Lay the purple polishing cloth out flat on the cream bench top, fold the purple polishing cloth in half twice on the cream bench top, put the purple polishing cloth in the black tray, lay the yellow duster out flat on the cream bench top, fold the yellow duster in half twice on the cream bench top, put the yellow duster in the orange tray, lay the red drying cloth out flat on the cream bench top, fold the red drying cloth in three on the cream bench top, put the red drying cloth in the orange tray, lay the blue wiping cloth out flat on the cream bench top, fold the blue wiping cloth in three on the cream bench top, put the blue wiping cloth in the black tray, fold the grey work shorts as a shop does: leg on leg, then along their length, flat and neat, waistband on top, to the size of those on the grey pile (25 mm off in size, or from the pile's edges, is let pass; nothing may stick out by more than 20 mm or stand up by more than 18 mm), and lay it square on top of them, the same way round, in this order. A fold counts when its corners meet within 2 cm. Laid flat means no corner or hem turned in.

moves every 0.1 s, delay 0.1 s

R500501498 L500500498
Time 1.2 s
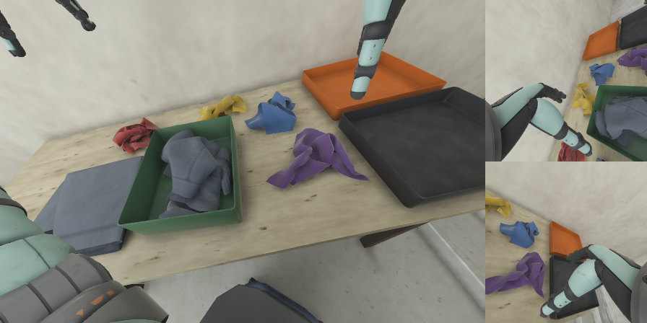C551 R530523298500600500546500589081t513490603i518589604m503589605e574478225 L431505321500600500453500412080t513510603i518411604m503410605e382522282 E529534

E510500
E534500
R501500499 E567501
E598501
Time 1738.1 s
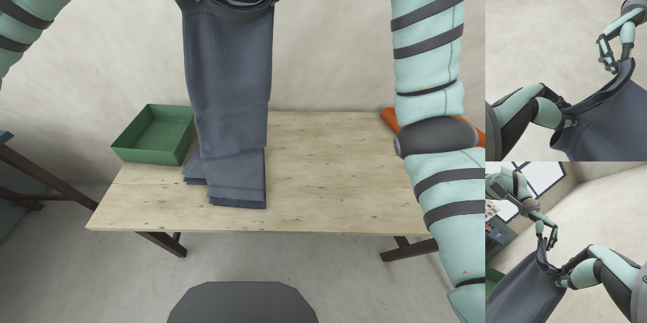C550 R512507357443575535436434539001t513529606i518544606m501542607e582548299 L479505361534570563468572438001t513471606i519458605m503457607e399529287 E500540

B439500500
B437500500
B439500500
B443500500
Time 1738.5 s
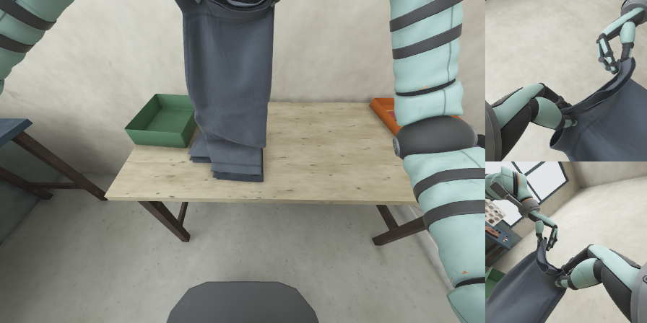C550 R512507358443575535436433539001t513529606i518544606m501542607e581548298 L479505362534570563468572438001t513471606i519458605m503457607e400529286 E500540

B449500501
B457500501
B468500500
B480500500
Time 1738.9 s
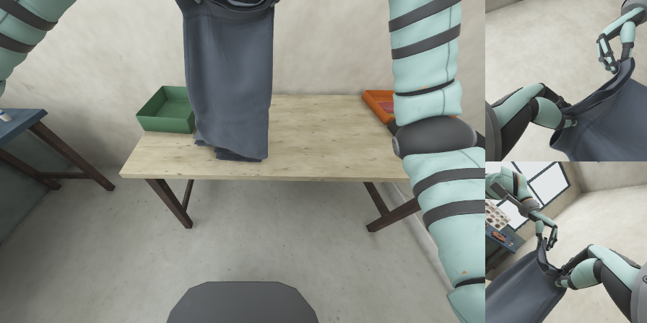C550 R512507358443575535436433539001t513529606i518544606m501542607e581548302 L479505363534569564468572439001t513471606i519458605m503457607e400529290 E500540

B491500500
hold
hold
hold
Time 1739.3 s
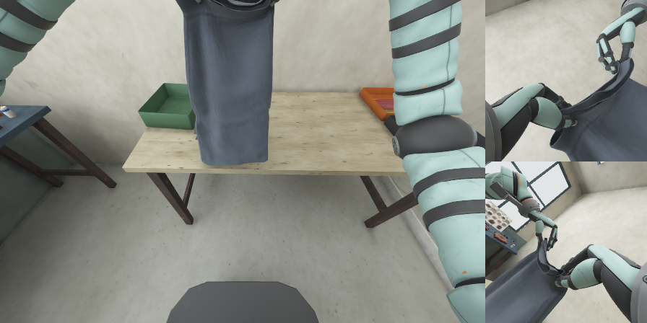C550 R512507358443575535436433539001t513529606i518544606m501542607e581548301 L479505363534570563468572438001t513471606i519458605m503457607e400529289 E500540

hold
hold
hold
hold
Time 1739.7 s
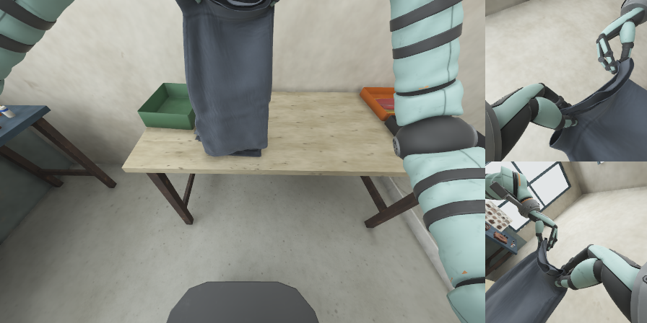C550 R512507358443575535436433539001t513529606i518544606m501542607e581548301 L479505362534570564468572438001t513471606i519458605m503457607e400529289 E500540

hold
hold
hold
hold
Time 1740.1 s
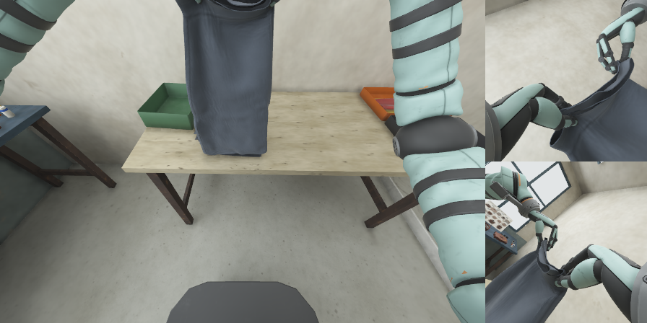C550 R512507358443575535436433539001t513529606i518544606m501542607e581548301 L479505362534570563468572438001t513471606i519458605m503457607e400529289 E500540

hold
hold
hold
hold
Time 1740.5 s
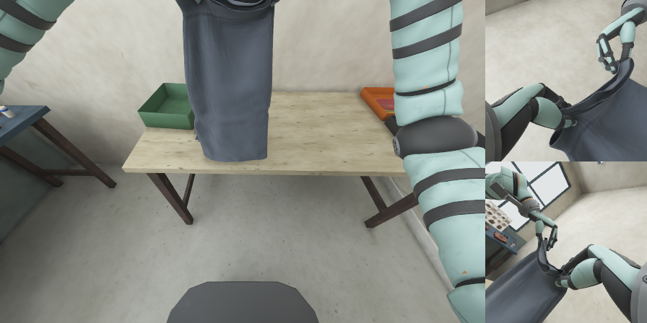C550 R512507358443575535436433539001t513529606i518544606m501542607e581548301 L479505362534570563468572438001t513471606i519458605m503457607e400529289 E500540

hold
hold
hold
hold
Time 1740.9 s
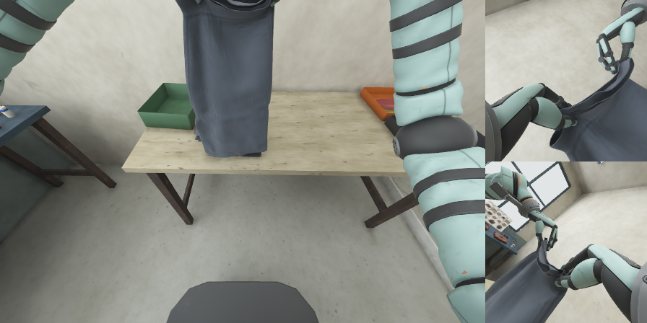C550 R512507358443575535436433539001t513529606i518544606m501542607e581548301 L479505362534570563468572438001t513471606i519458605m503457607e400529289 E500540

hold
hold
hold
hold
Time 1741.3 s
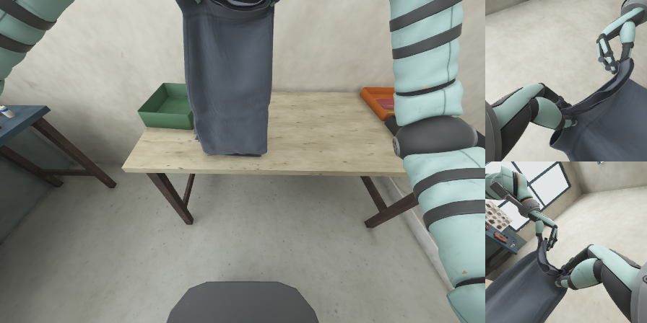C550 R512507358443575535436433539001t513529606i518544606m501542607e581548301 L479505362534570563468572438001t513471606i519458605m503457607e400529289 E500540

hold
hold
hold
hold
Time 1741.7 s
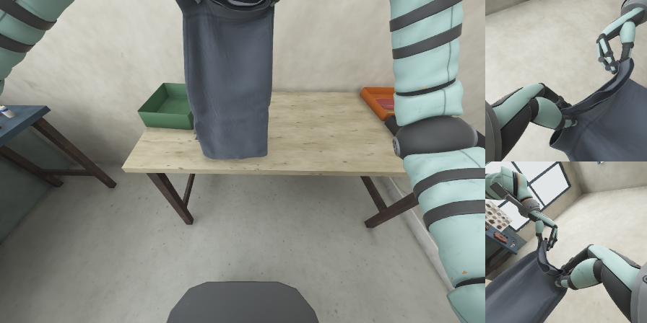C550 R512507358443575535436433539001t513529606i518544606m501542607e581548301 L479505362534570563468572438001t513471606i519458605m503457607e400529289 E500540

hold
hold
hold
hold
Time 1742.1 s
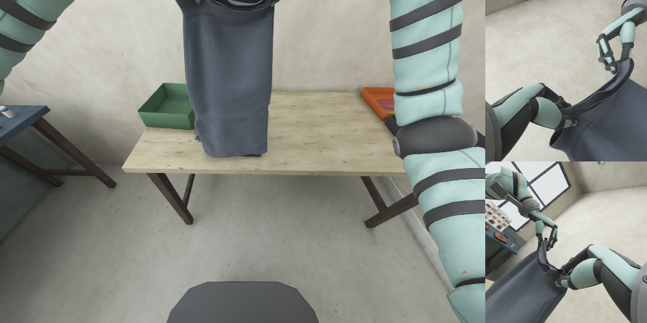C550 R512507358443575535436433539001t513529606i518544606m501542607e581548301 L479505362534570563468572438001t513471606i519458605m503457607e400529289 E500540

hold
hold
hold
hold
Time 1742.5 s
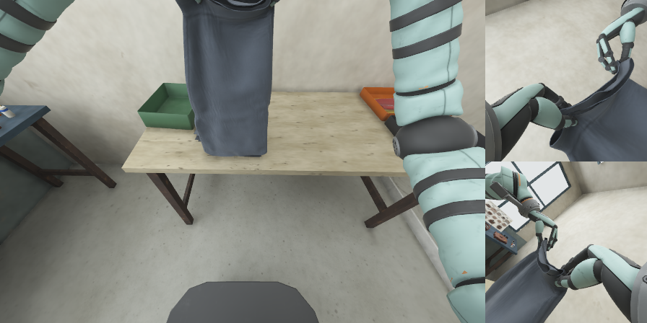C550 R512507358443575535436433539001t513529606i518544606m501542607e581548301 L479505362534570563468572438001t513471606i519458605m503457607e400529289 E500540

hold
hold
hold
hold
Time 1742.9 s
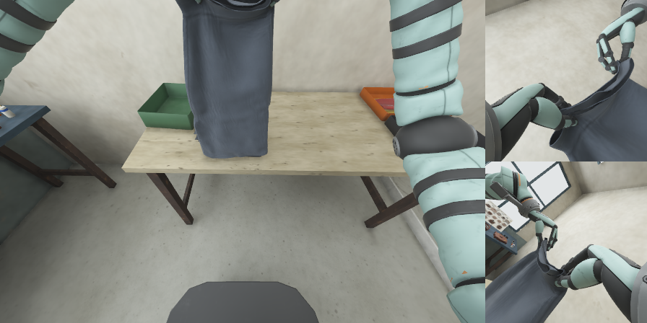C550 R512507358443575535436433539001t513529606i518544606m501542607e581548301 L479505362534570563468572438001t513471606i519458605m503457607e400529289 E500540

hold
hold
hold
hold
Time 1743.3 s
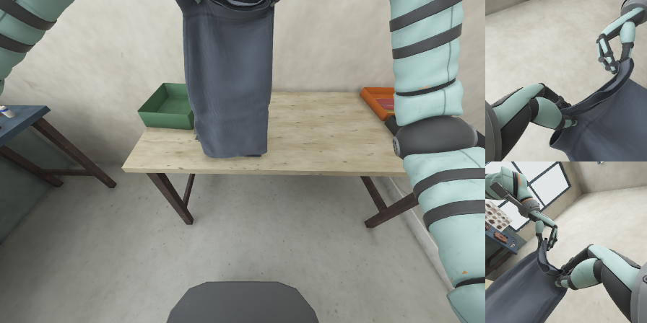C550 R512507358443575535436433539001t513529606i518544606m501542607e581548301 L479505362534570563468572438001t513471606i519458605m503457607e400529289 E500540

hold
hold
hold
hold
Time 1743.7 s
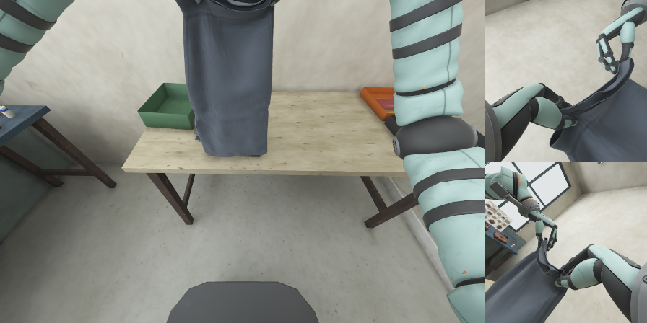C550 R512507358443575535436433539001t513529606i518544606m501542607e581548301 L479505362534570563468572438001t513471606i519458605m503457607e400529289 E500540

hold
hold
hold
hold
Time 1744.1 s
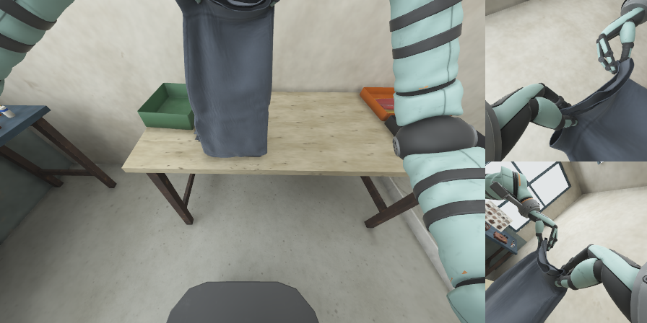C550 R512507358443575535436433539001t513529606i518544606m501542607e581548301 L479505362534570563468572438001t513471606i519458605m503457607e400529289 E500540

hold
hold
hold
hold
B493500500
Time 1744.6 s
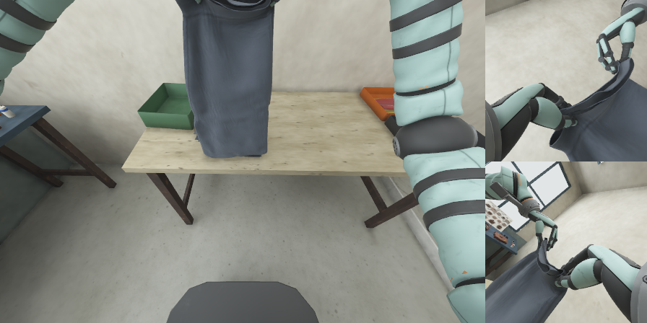C550 R512507358443575535436433539001t513529606i518544606m501542607e581548301 L479505362534570563468572438001t513471606i519458605m503457607e400529289 E500540

B479500500
B465500500
B454500499
B450500499
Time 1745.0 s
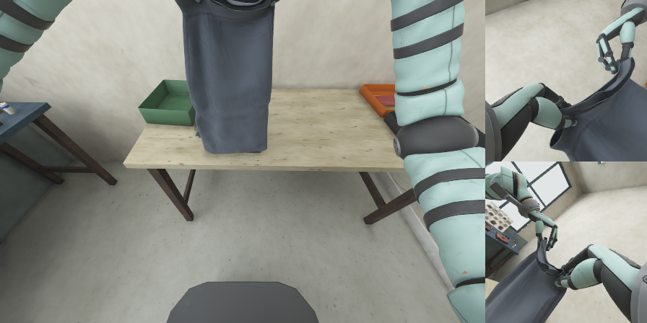C551 R512508357443575534436434540001t513529606i518544606m501542607e582547298 L479506361534570563468571438001t513471606i519458605m503457607e399529286 E500540

B452500500
B461500500
B475500499
hold
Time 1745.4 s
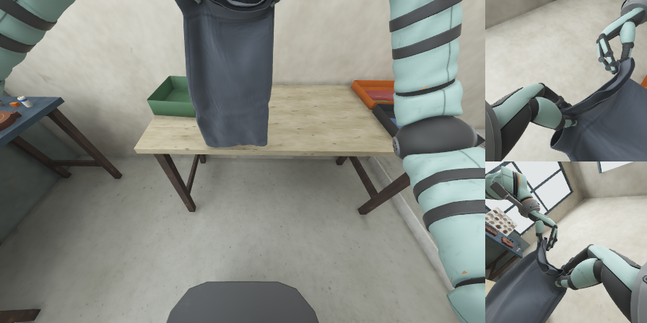C550 R512507358443574535436433539001t513529606i518544606m501542607e581548303 L479505363534569564468572439001t513471606i519458605m503457607e400530291 E500540

hold
hold
hold
hold
